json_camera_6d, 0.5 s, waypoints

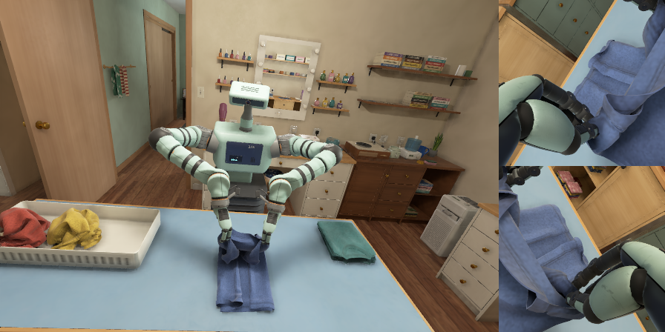R -91 255 806, -16 84 52, 34 54 -77, 0, tips 14 37 102, 17 49 105, 0 46 104. L 61 271 824, -8 84 53, 23 -51 83, 0, tips 16 -38 102, 18 -50 106, 4 -44 104. Base. Camera 1514, 11 -91 -41
{"right": {"position": [-0.091, 0.255, 0.806], "rotation": [0.927, -0.055, 0.370, 0.339, 0.543, -0.768], "gripper": 0.000, "thumb": [0.014, 0.037, 0.102], "index": [0.017, 0.049, 0.105], "middle": [0.000, 0.046, 0.104]}, "left": {"position": [0.061, 0.271, 0.824], "rotation": [-0.969, -0.192, 0.154, 0.232, -0.505, 0.831], "gripper": 0.000, "thumb": [0.016, -0.038, 0.102], "index": [0.018, -0.050, 0.106], "middle": [0.004, -0.044, 0.104]}, "base": [0.000, 0.000, 0.000]}

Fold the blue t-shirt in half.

{"right": {"position": [-0.091, 0.252, 0.807], "rotation": [0.927, -0.053, 0.371, 0.339, 0.541, -0.770], "gripper": 0.000, "thumb": [0.018, 0.069, 0.081], "index": [0.016, 0.023, 0.091], "middle": [0.004, 0.035, 0.098]}, "left": {"position": [0.061, 0.269, 0.826], "rotation": [-0.969, -0.191, 0.155, 0.232, -0.504, 0.832], "gripper": 0.000, "thumb": [0.019, -0.070, 0.081], "index": [0.016, -0.022, 0.090], "middle": [0.004, -0.035, 0.098]}, "base": [0.000, 0.000, 0.000]}
